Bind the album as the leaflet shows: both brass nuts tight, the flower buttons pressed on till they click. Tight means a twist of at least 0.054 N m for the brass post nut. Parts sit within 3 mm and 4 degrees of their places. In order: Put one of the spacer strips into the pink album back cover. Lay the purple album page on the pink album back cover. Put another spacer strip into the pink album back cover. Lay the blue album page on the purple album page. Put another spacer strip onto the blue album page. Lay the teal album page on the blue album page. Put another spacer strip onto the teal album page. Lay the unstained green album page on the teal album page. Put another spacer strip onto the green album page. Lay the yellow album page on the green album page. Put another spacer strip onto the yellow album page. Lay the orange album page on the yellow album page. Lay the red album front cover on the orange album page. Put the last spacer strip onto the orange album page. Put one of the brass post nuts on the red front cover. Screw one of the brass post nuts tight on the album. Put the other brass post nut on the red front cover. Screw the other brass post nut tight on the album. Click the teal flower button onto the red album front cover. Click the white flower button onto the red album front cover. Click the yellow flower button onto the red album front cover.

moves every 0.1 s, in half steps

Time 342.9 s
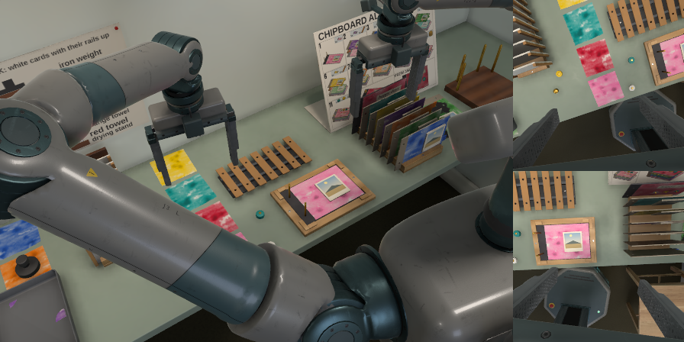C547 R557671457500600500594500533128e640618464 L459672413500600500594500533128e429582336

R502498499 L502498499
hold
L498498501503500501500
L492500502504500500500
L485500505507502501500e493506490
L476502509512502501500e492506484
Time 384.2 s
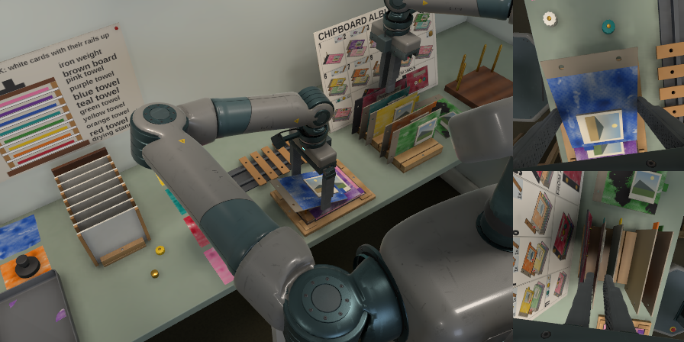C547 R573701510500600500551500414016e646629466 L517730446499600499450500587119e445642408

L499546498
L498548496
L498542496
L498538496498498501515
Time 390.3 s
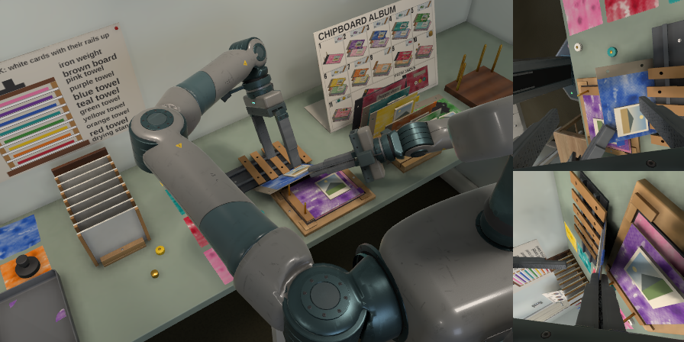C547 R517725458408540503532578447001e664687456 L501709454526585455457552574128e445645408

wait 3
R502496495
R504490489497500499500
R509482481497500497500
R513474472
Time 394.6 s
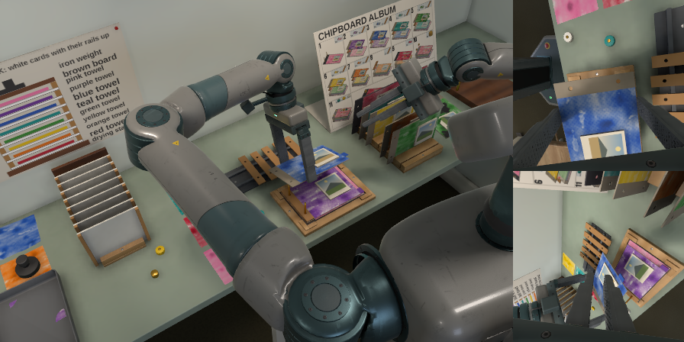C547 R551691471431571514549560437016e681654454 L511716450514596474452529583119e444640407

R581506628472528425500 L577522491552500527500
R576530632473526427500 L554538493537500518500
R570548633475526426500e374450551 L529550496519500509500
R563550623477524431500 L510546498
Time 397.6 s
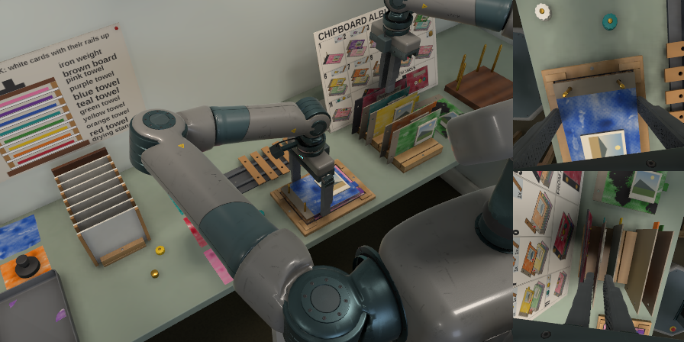C547 R573701510500600500551500414016e647640468 L517736446501600501449500586119e444645407

L498506496499502503514
hold
L500502496
hold
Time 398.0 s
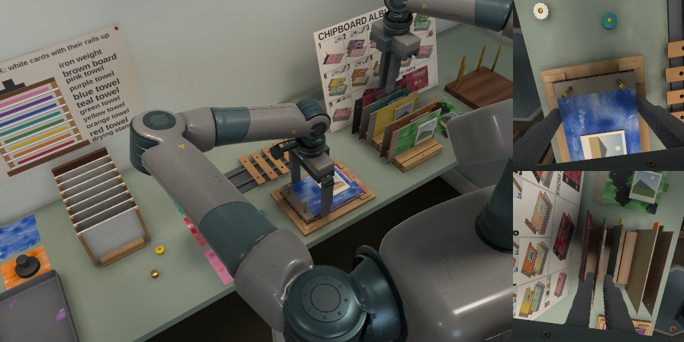C547 R573701510500600500551500414016e647640468 L517736446501600501450500586128e444645407

hold
L499498498499500503500
L499492498
L499464498
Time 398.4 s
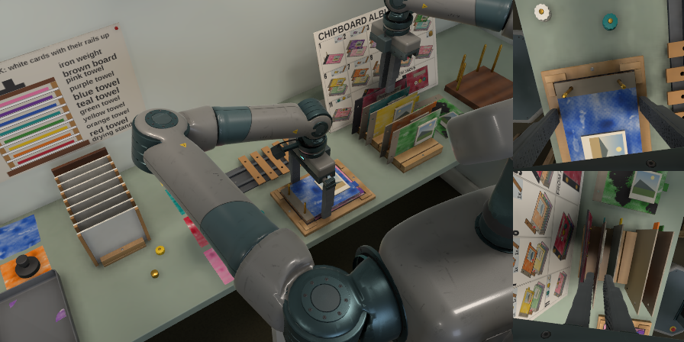C547 R573701510500600500551500414016e647640468 L517736446500600500450500586128e445645408

L498434501e500458496
L484408509e494442487
L468404521
L436440543
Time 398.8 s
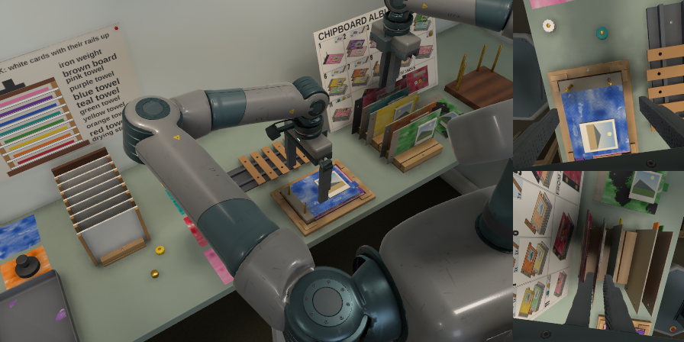C547 R573701510500600500551500414016e647640468 L514721449500600501450499587128e443636406

L410486563
L392520576
L387532580500498500500
L388540578
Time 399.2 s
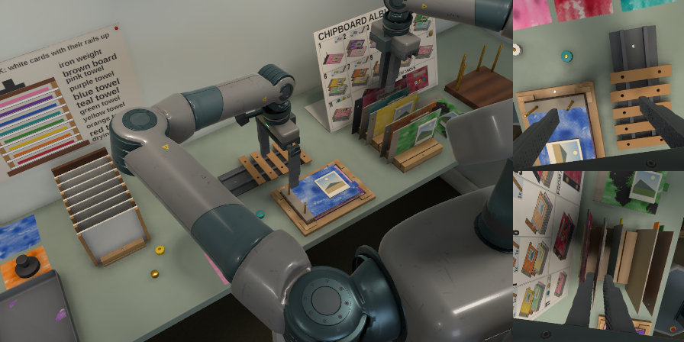C547 R573701510500600500551500414016e647640468 L498723460500600500450501586128e438639402

L393548573
L409552561e500540504
L430550548e507530510
L461534529e505524506
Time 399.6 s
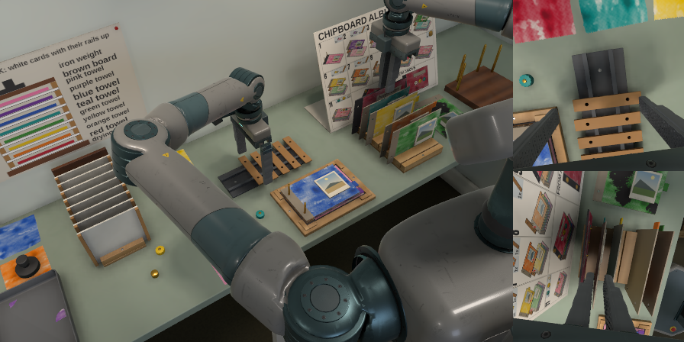C547 R573701510500600500551500414016e647640468 L480733472501600499449501586128e437645401

L483516512e504514505
L496504502
hold
hold
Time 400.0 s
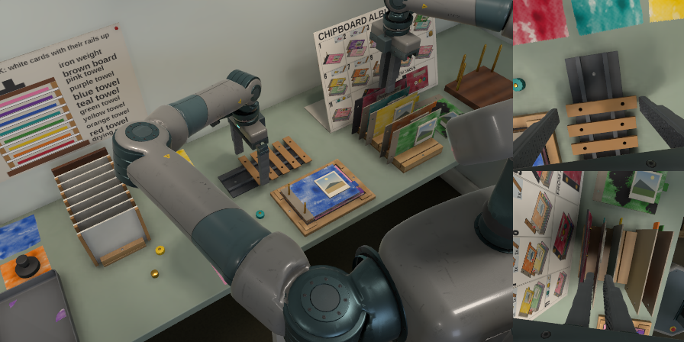C547 R573701510500600500551500414016e647640468 L479734473500600500449500586128e437647401

hold
hold
R533518520 L499510503
R561538536 L496520506500502500500
R561554536 L496526506
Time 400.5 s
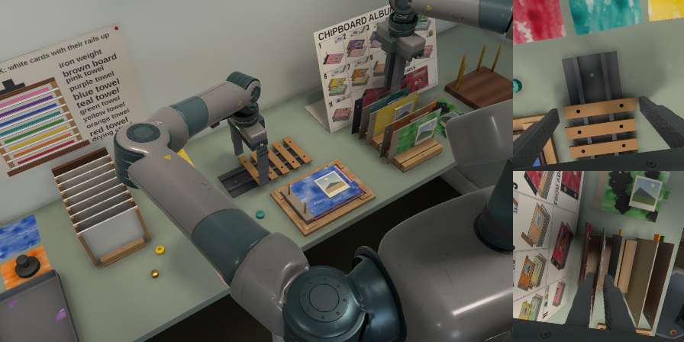C547 R579705514500600499551500414016e649641467 L479736474500600500450500586128e438648402

R534556517 L499522503
R511546504 L500512500
R501532497 L498506496
R498516496502500499500
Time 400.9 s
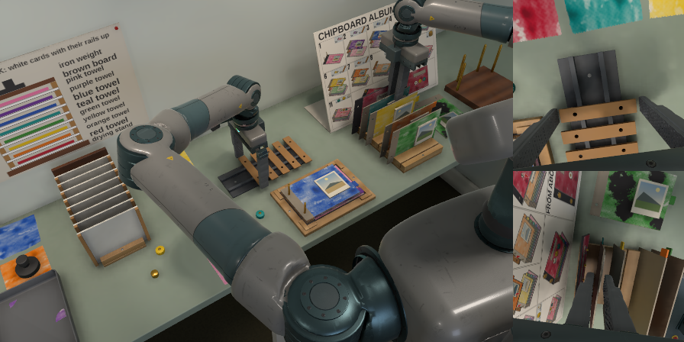C547 R581713516500600500551500414016e652646467 L479739475500600500450500587128e438650402

R501506497502500499484 L501500497500500500484
R501500497
hold
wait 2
L501498497500500500504
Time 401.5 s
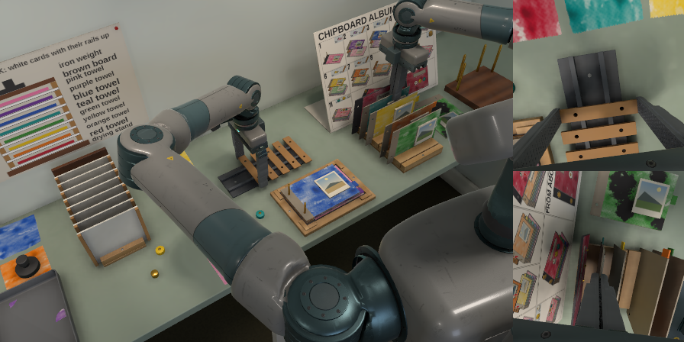C547 R581714516500600500551500414001e652646467 L479739475500600500450500587120e438650403

R501492497 L501492497
R501462497 L501464497
R498426496 L502430495
R489386490 L516398482
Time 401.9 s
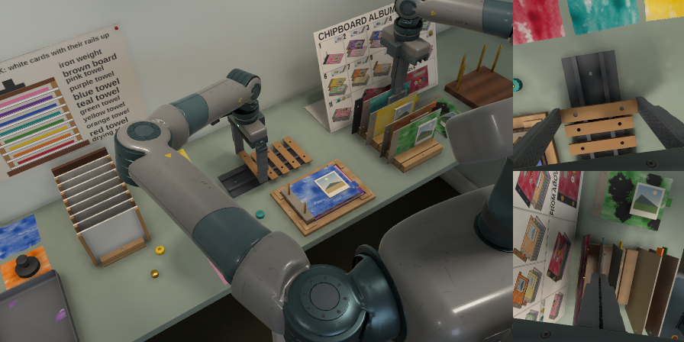C547 R581707516500600500551500414001e652644467 L479732475500600500450500587120e438647402

R477364484 L536390464
R468354477 L566418437e498444490
R462356475 L590456417e503462497
R463372477 L605486403
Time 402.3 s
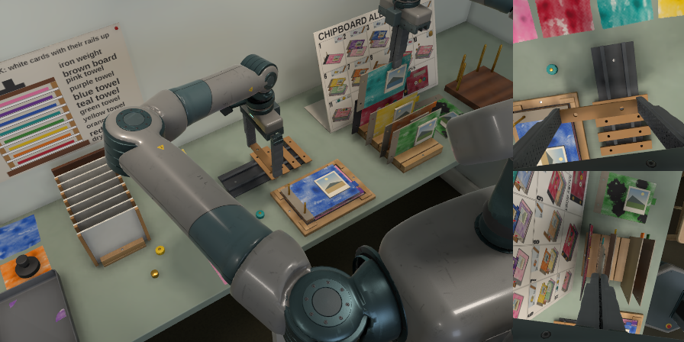C547 R576682512500600500551500414001e647632466 L491719464499600501450499586120e436637400

R469396481 L612498398
R483436486 L610500399
L604504406499500498500
L576520430
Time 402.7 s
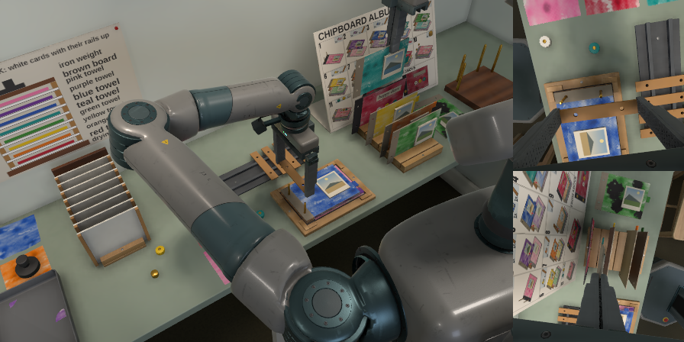C547 R573671511500600500551500414001e643625466 L507719449499600501450499586120e439635402

L547538459
R499498498 L520534482e510520513
Le505510506
L500504496
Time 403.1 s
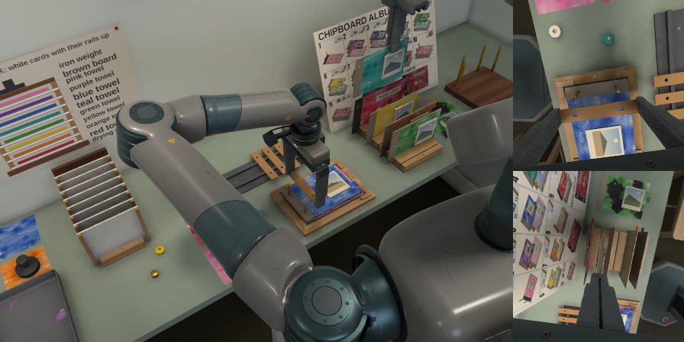C547 R573671511500600500551500414001e642625466 L513725444500600500450500586120e441637404

hold
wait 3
R501498497
hold
hold
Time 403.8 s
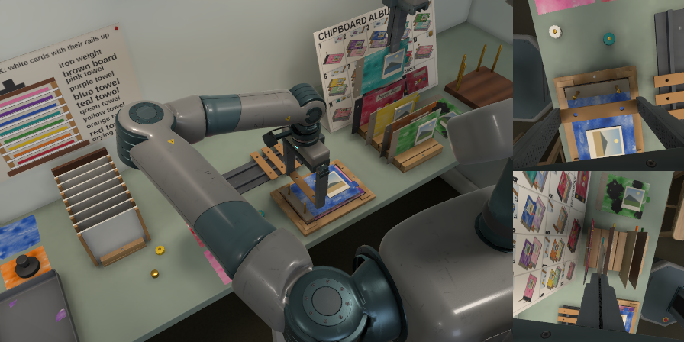C547 R573671511500600500551500414001e643625466 L513725444500600500450500586120e441637404

L479500488
L461502476
L463502477
L480504485
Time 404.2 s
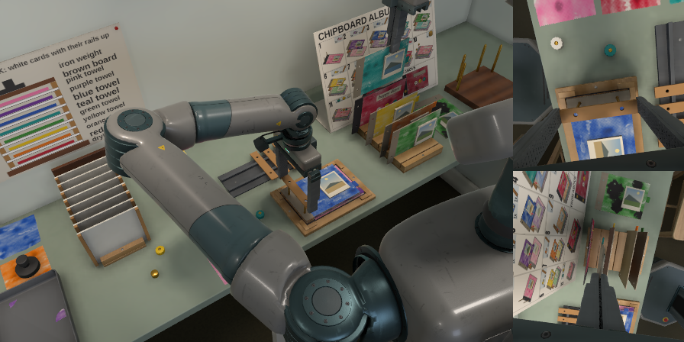C547 R573671511500600500551500414001e643625466 L508725441500600501450500586120e436638400

L495508494
R504500494496502502500 L501514497
R510506465480514505500e509494496 L502522499
R517514426461528511500e529502496 L499530498
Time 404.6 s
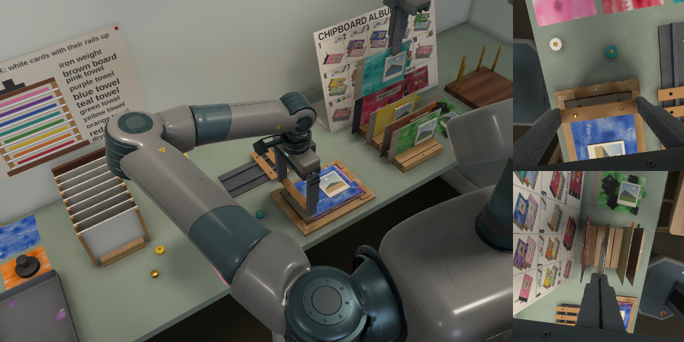C547 R574672508498600494547495412001e643625466 L508728441500600500450500586120e436639400

R521518393443542515500e548522495 L499536498
R524520375431550518500e569546492 L501538497
R527520367425552519500 L501534497
R527518367423554520500 L499522498
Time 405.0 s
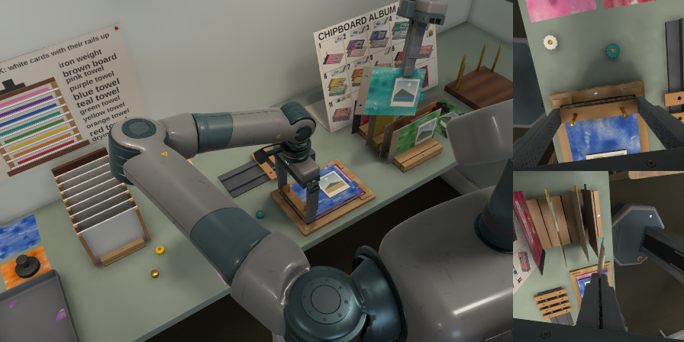C547 R578676487481589459523463410001e655630464 L508735441500600500450500586120e436644401

R525516367423554520500 L499510498
R523514368423556520500 L499504498500500500514
R519516373423554520500e625584442
R516522376423554520500e628582428 L501496497
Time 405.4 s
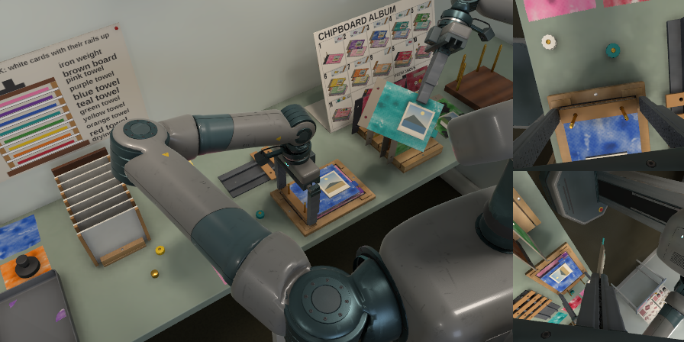C547 R582679467458565437504432427001e677645457 L508736441500600500450500586128e436645401

R508530379423554520500e623578417 L505464497500506500500
R502542380423554520500e618580406 L512426497500512500500
R492554383423554520500e605574403 L521386497500516500500
R487566389427552518500 L525364497500520500500
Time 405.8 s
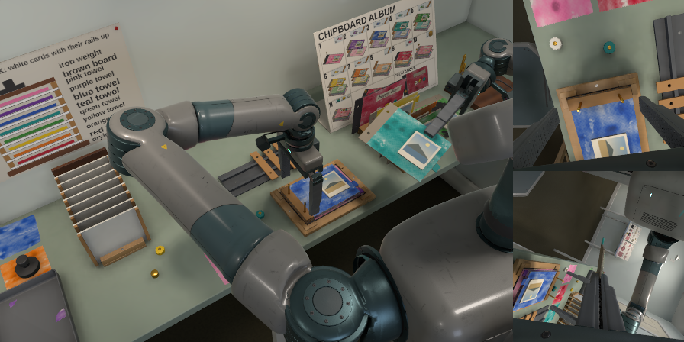C547 R582688444428523435496405470001e698658441 L510722441500600500456500590128e437638401

R484566404437546516500 L531354497500526500500e522412499
R486558423449538513500 L538354496500534500500e529414502
R491538451468526508500 L557370496500550500500e547424516
L581394494500568500500
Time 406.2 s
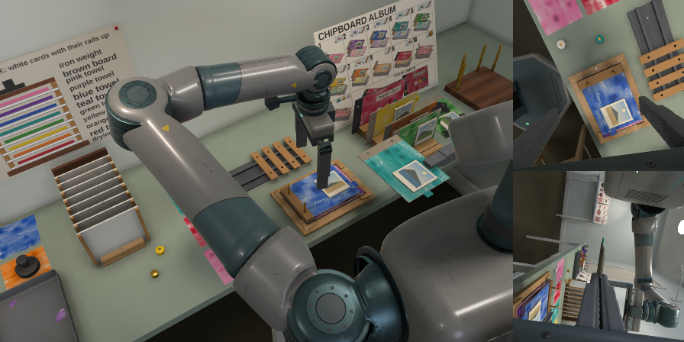C547 R580697432415501448500400498001e708666429 L517700440500600501473499596128e442623401

R497504493496504500500 L600430493498584501500
L609462494498590501500
R499500498 L612486495500594500500
L613500492500594500500
